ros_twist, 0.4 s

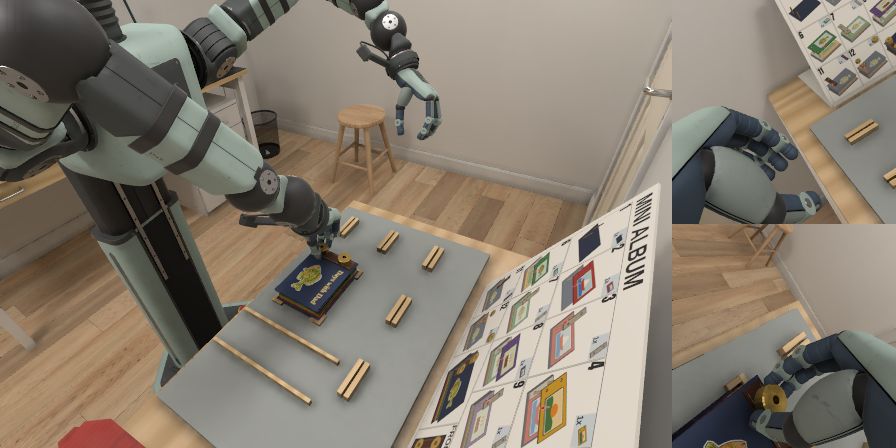R 434 -18 56, 0 0 -100, -7 100 0, 18, tips 13 23 105, 20 53 105, 5 53 105, -8 36 47. L 533 209 193, -7 -42 -91, -99 16 0, 30, tips 13 -18 104, 18 -61 105, 3 -61 105, -11 -61 102. Base. Camera 709 -464 534, -37 68 -63, 91 42 -8

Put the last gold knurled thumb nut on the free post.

right_twist: {linear: {x: 0.006, y: -0.001, z: 0.001}, angular: {x: 0.00, y: -0.01, z: -1.67}}
right_gripper: {position: 0.003}
right_thumb: {thumb_x: 0.000, thumb_y: 0.000, thumb_z: 0.000}
right_index: {index_x: 0.000, index_y: 0.000, index_z: 0.000}
right_middle: {middle_x: 0.000, middle_y: 0.000, middle_z: 0.000}
right_ring: {ring_x: 0.000, ring_y: 0.000, ring_z: 0.000}
left_twist: {linear: {x: 0.000, y: 0.000, z: 0.000}, angular: {x: 0.00, y: 0.00, z: 0.00}}
left_gripper: {position: 0.030}
left_thumb: {thumb_x: 0.000, thumb_y: 0.000, thumb_z: 0.000}
left_index: {index_x: 0.000, index_y: 0.000, index_z: 0.000}
left_middle: {middle_x: 0.000, middle_y: 0.000, middle_z: 0.000}
left_ring: {ring_x: 0.000, ring_y: 0.000, ring_z: 0.000}
cmd_vel: {linear: {x: 0.000, y: 0.000}, angular: {z: 0.000}}
